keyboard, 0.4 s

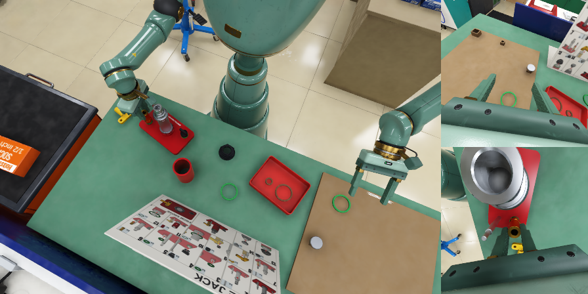R -261 764 430, 6 100 -3, -29 -1 -96, 24. L 416 689 129, -21 62 -76, -96 0 27, 76. Base. Camera 853, 1 93 37, 100 -1 0

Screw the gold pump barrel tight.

R> f1 i2 e30 l1 x24
